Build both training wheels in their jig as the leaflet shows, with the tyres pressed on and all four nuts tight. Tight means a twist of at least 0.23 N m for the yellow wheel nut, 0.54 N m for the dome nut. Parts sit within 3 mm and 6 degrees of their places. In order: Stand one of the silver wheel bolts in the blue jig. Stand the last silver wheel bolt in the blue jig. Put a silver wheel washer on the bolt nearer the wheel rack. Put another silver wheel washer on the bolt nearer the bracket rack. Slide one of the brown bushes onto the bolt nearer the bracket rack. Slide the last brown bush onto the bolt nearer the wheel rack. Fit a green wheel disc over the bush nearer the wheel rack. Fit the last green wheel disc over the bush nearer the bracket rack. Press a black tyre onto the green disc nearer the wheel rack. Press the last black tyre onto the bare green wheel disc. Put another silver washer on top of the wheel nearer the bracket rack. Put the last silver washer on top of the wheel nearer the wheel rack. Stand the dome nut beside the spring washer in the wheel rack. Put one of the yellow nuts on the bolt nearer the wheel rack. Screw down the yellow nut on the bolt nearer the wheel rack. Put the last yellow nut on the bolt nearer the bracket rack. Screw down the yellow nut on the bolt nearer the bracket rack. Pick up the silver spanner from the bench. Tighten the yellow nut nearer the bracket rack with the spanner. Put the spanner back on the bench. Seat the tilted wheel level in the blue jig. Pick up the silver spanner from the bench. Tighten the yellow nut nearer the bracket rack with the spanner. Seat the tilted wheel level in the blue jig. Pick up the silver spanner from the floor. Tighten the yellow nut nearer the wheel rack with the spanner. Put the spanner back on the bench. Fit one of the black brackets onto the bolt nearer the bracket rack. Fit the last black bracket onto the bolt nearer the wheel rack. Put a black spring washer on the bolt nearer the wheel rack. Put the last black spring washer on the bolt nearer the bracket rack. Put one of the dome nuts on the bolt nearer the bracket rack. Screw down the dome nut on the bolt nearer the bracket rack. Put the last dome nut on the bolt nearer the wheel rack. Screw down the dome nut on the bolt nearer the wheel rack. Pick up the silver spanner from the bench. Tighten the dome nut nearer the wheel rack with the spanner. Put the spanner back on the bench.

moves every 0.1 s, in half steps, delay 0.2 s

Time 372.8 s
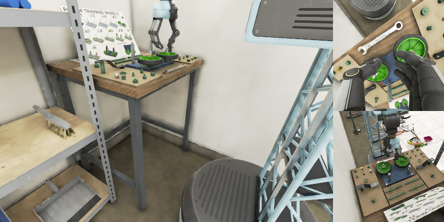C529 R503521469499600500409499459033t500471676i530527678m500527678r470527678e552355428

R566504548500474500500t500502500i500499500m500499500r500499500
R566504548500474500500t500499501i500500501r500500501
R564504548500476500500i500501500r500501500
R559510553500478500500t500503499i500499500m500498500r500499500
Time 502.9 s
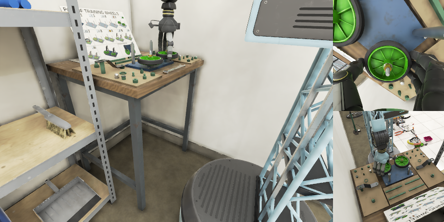C529 R504536490500600500485500599120t500426676i530563678m500570678r470564678e554370450

R502502500500482500500
R500502500500482500500
R500502502500482500500
R502502502500482500500
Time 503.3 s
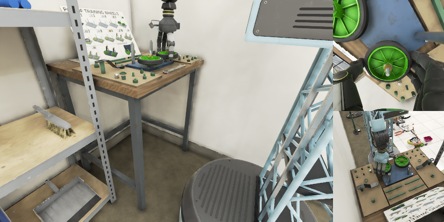C529 R504536490500600500473500596120t500426676i530563678m500570678r470564678e555370451

R502502502500484500500
R502502502500490500500
hold
hold
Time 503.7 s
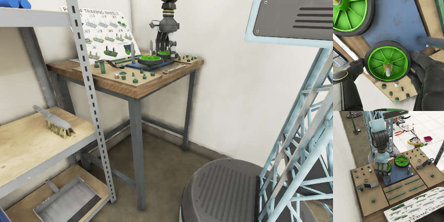C529 R504536490500600500462500593120t500426676i530563678m500570678r470564678e556371452

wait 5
R500500500
R500502500
R500504500
hold
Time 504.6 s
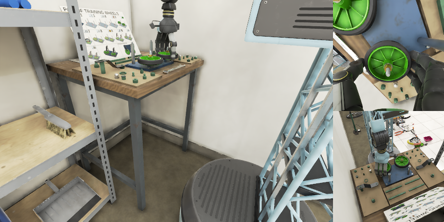C529 R504537490500600500462500592120t500426676i530563678m500570678r470564678e556371452

hold
hold
hold
R500502500t500508501i500497500m500494500r500497500
Rt500499500i500500501m500500501r500499500
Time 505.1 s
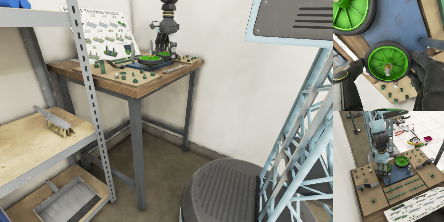C529 R504537490500600500462500592123t500424676i530564678m500571678r470564678e556372452

Ri500501500m500501500r500501500
Rr500501500
R500500500t500499500i500501500m500501500r500502500
Ri500501500m500501500
Rt500496500i500506500m500505500r500506500
Rt500494500i500512500m500507500r500510500
Rt500493500i500514500m500510500r500513500
Rt500491500i500514500m500508501r500513500
Rt500491500i500510500m500507501r500510500
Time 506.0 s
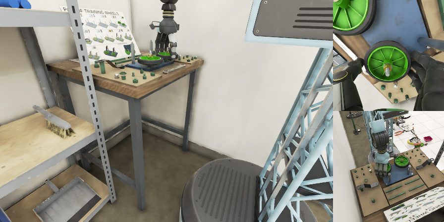C529 R504537490500600500462500592134t500419675i530572679m500577678r470572678e556372452

Rt500498501i500507500m500505500r500507500
Rt500499501m500502500r500503500
hold
hold
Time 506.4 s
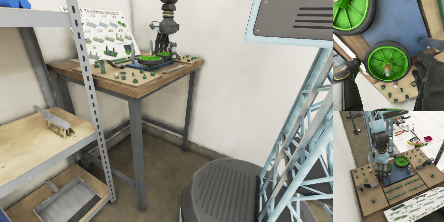C529 R504537490500600500462500592150t500412676i530586678m500586678r470586678e556372452

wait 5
R500492500
R500478500
R500466500
R500462498
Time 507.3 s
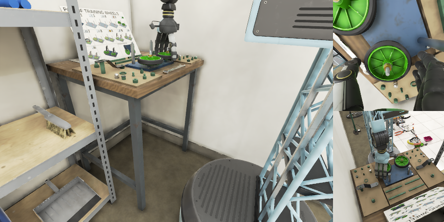C529 R504535490500600500462500592151t500412676i530586678m500586678r470586678e557370451

R498468498500508500500
R500478498502520500500
R500486498504532501500
R500488500504536501500e490486480
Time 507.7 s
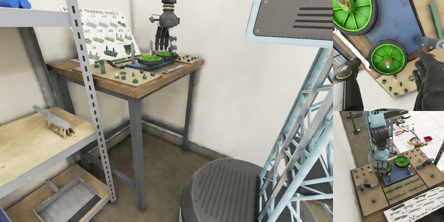C529 R504529490500600501468499595151t500412676i530586678m500586678r470586678e558366447

R500488500504536501500
R500490498504534501500
R498490498504534501500
R498488500504536499500
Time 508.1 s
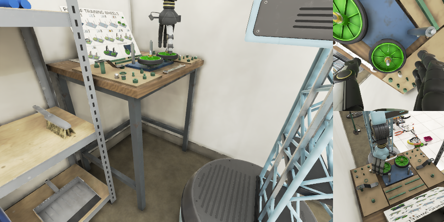C529 R504527489500600504492496600151t500412676i530586678m500586678r470586678e555364443

R500488500504536499500
R500488500504534499500
R500486498504534499500
R500486500504536499500
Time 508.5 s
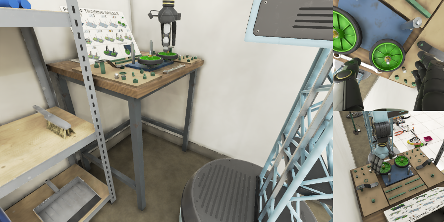C529 R504525489501600506518494598151t500412676i530586678m500586678r470586678e551361437

R498490498504528499500
R498496500502514498500
R500500500
hold
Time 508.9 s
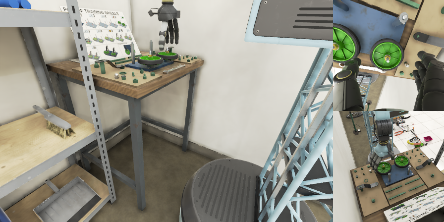C529 R504522489503600508536491593151t500412676i530586678m500586678r470586678e547360433

hold
hold
Ri500506498r500506498
Rt500498500i500516493m500502500r500519492
Rt500496500i500531484m500504500r500525488
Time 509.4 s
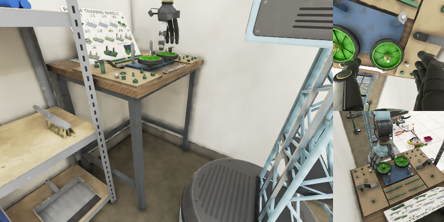C529 R504523489503600508536491593151t500412676i530587678m500586678r470587678e547360433

Ri500526486m500504500r500526486
Ri500519488r500519488
Rt500499500i500510493
Ri500508494r500508494
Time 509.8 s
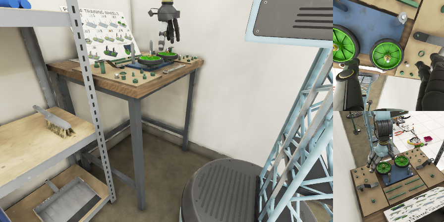C529 R504523489503600508536491593152t500408676i530616663m500590678r470615664e547360433

Ri500506495
Rt500502500m500498500r500505496
R500502500t500506500i500501499m500495500
Rt500509500m500492500
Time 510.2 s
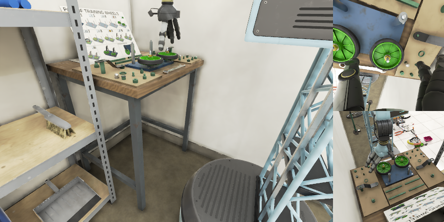C529 R504523489503600508536491593152t500407676i530624657m500590678r470623658e547360433

R500504500t500510499m500490499
R500504500t500510499m500490499
R500506500t500509499m500490499
Rt500507500m500490500
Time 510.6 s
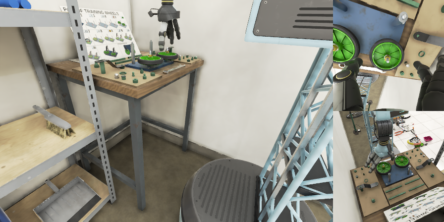C529 R504523489503600508536491593136t500419676i530625657m500578678r470625657e547360433

R502504500t500506500m500489500
R502504498t500506500m500489501
R500506498t500507499m500488500
R498504500t500508499m500488500
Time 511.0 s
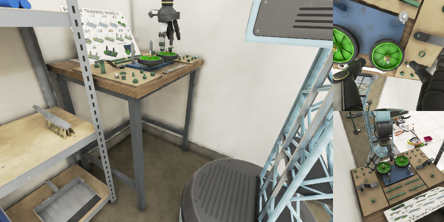C529 R504524489503600508536491593115t500427676i530625657m500565678r470625657e546361434

R500504502t500508500m500489500
R500504500t500508500m500489500
R500504500t500509500m500489496
Rt500509500m500488491
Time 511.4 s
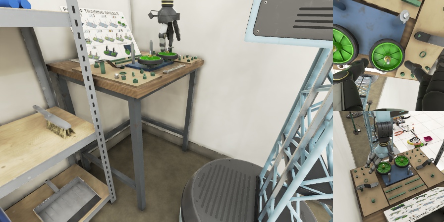C529 R504525489503600508536491593094t500435676i530625657m500552678r470625657e546361434

R500502500t500510500m500488486
R500504500t500510500m500489486
Rt500509499m500490490
Rt500509495m500492495
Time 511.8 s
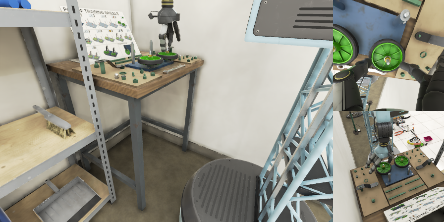C529 R504526489503600508536491593067t500445676i530625657m500536665r470625657e545362435

Rt500510490m500498499
Rt500511486m500497500
Rt500511486
Rt500511491
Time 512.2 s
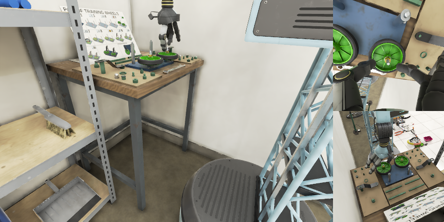C529 R504526489503600508536491593048t500458667i530625657m500530660r470625657e545362435

Rt500508495
Rt500497504i500499501m500496498r500499501
Rt500493505i500501500m500499500r500500501
Rt500497500
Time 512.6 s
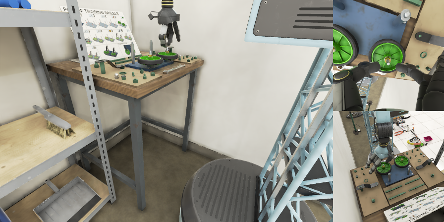C529 R504526489503600508536491593036t500468658i530625657m500527660r470625657e545362435

Rt500503497
Ri500499501m500501500
Rm500501500r500501499
Rt500503499
